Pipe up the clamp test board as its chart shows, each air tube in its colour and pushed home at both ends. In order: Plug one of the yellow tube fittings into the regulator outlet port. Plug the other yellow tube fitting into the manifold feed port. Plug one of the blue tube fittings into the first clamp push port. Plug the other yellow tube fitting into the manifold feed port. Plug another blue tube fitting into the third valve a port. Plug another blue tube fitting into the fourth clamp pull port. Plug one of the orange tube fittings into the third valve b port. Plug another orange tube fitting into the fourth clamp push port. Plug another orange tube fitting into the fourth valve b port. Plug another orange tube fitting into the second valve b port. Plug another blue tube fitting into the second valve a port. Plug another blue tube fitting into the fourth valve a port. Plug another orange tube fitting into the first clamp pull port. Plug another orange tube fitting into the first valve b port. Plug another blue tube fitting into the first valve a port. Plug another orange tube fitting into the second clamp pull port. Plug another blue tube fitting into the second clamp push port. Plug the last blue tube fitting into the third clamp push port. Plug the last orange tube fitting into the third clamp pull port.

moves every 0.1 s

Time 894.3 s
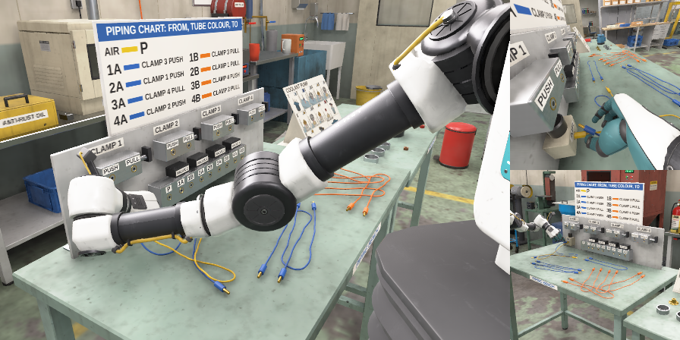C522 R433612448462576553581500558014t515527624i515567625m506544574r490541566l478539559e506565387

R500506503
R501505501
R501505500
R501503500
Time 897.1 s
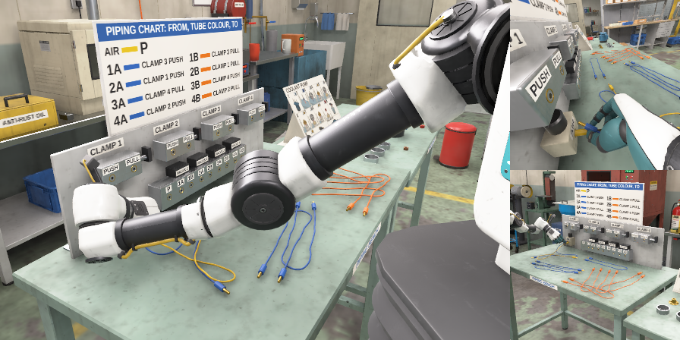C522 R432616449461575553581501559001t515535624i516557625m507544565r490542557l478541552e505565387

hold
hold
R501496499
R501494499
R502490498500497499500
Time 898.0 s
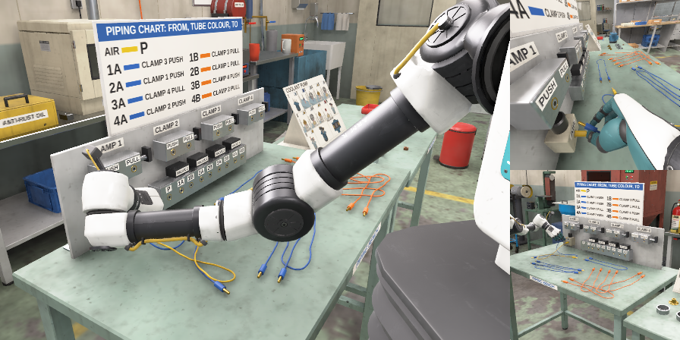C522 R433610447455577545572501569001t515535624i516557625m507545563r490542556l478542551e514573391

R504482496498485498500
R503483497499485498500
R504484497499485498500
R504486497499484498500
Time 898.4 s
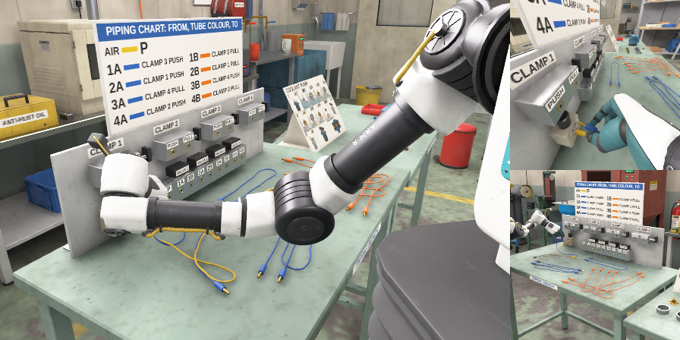C522 R434603445449580533555501583001t515535624i516557625m507545563r490542556l478542551e523578397

R504486497498484497500
R503487497499485497500
R503487497499486498500
R503488497499486498500
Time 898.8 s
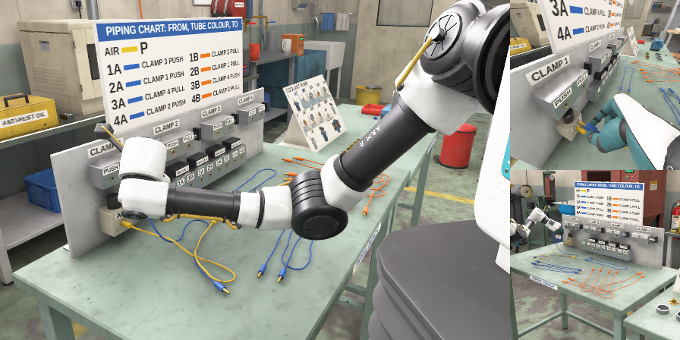C522 R435599444447582520536500593001t515535624i516557625m507545563r490542556l478542551e530579403

R502489498499487498500
R502492498499490498500
R501493498500493499500
hold
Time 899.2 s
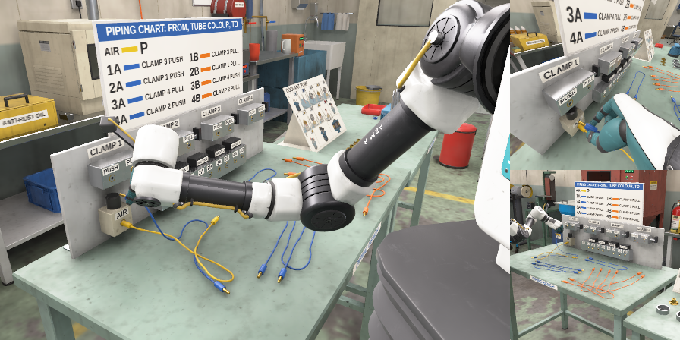C522 R436596443446584511522501598001t515535624i516557625m507545563r490542556l478542551e533579409

R500497499500499500500
R501498499
hold
hold
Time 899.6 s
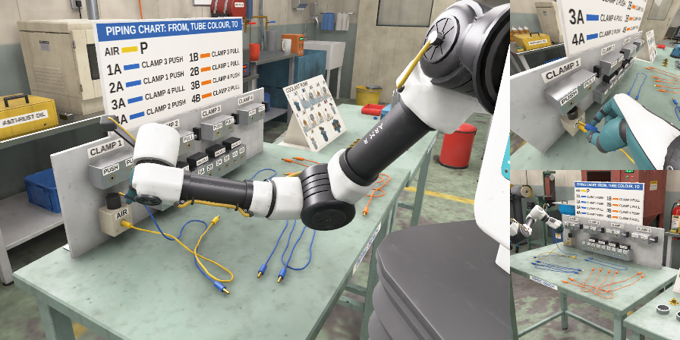C522 R436595443446584511521501598001t515535624i516557625m507545563r490542556l478542551e534579409

R502497499500502498500
R503494498499504496500
R502491498499506495500
R502490498498508493500
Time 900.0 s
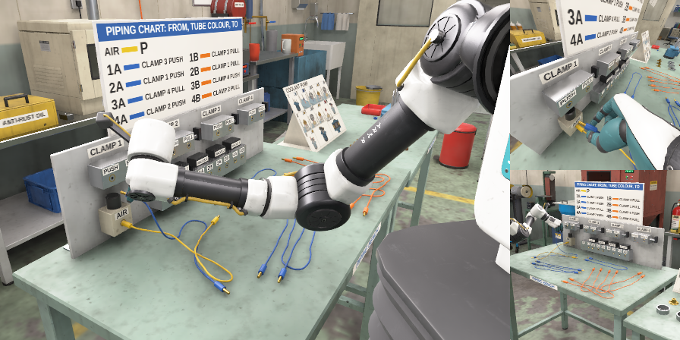C522 R437594443451586512525501597001t515535624i516557625m507545563r490542556l478542551e530578407

R502490499498509493500
R502489499498509493500
R502490500497509492500
R501489501497509493500
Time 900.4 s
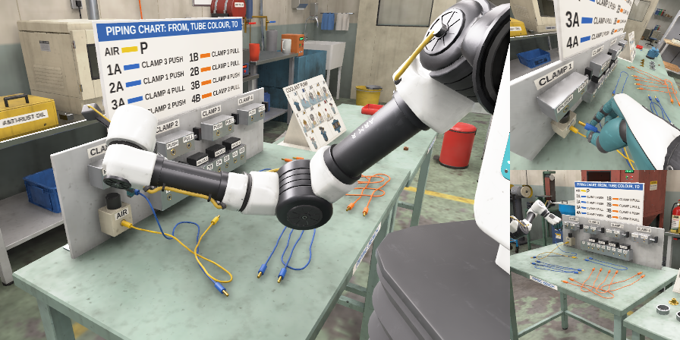C522 R437591443460591515536501593001t515535624i516557625m507545563r490542556l478542551e522574403

R498489502497508494500
R495490503498507495500
R494493503499505496500t503510497m500500499r500501500
R495495503499502498500
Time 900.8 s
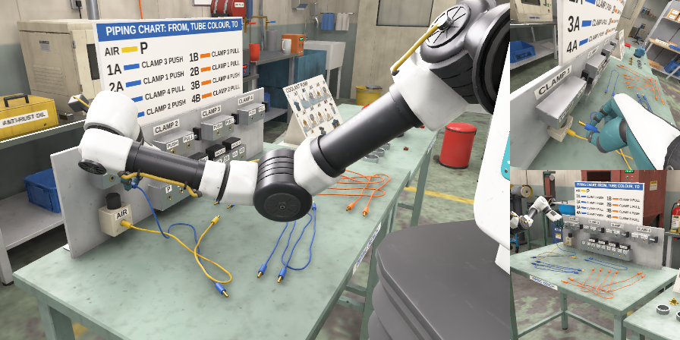C522 R436588444470594515546501589001t515535624i516557625m507545563r490542556l478542551e513568400

R498496502
R500497501500500500500
hold
hold
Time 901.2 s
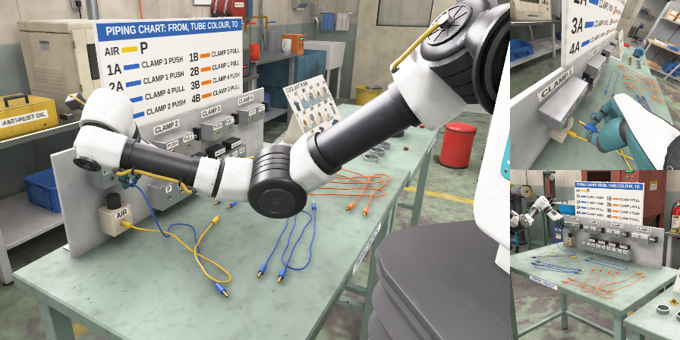C522 R435588445471595514547501588001t516535624i516557625m507545563r490543556l478542551e512567400

hold
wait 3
R498498501500498500500
R494498503500497500500
R492498504500497500500
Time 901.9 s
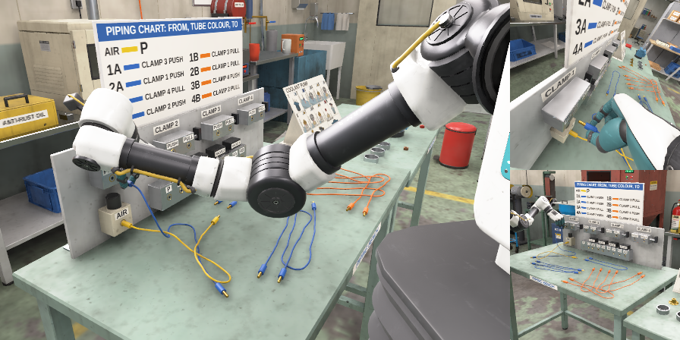C522 R433588446471595514545501589001t516535624i516557625m507545563r490543556l478542551e511566400

R493498504500497500500
R495498503
hold
R499498500
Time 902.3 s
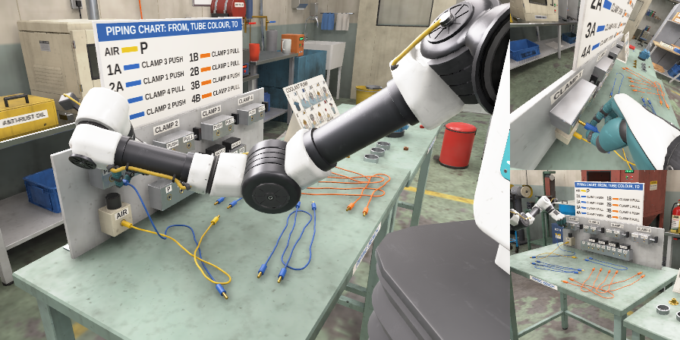C522 R431588447471595513543501590001t516535624i516557625m507545563r490543556l478542551e509565400

R499498500
R499497501
R499498500
hold
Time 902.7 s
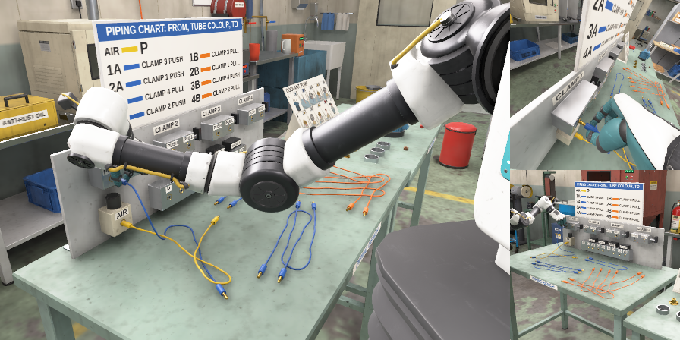C522 R430588448471595513543501590001t516535624i516557625m507545563r490543556l478542551e509564400

R500498499
hold
hold
hold
R502498500
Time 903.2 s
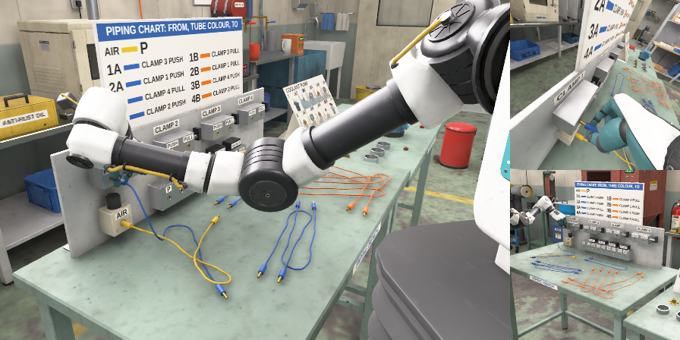C522 R429588448471595513543501590001t516535624i516557625m507545563r490543556l478542551e508564399

Rt501516495i502484494
Rt502518493i503482492
Rt502520493i503481492
R501498500
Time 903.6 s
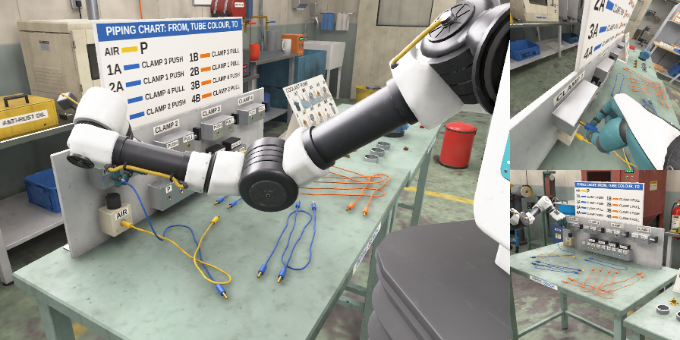C522 R429588448471595513543501590001t515535624i516556625m507545563r490543556l478542551e508564400

R500498501
R499498501
R499498501
R499498500
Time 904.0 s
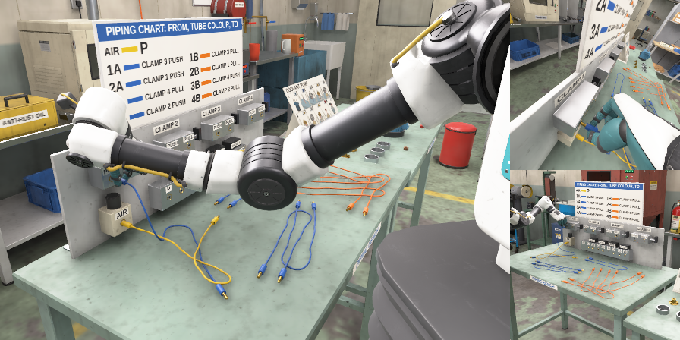C522 R429588449471595513543501590000t514535624i516557625m507545563r490543556l478542551e508563400

R499498500
hold
hold
R499498499500501501500t505523491i504478490
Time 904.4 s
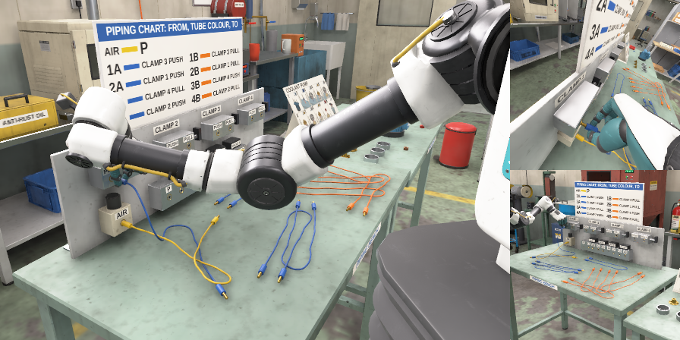C522 R429588449471595513543501590000t514535624i516557625m507545563r490543556l478542551e508563400

R499498499500502501500t506528487i506472486
R498497499500502500500t507529487
R497497500500502500500i505471485
R497498500501502500500
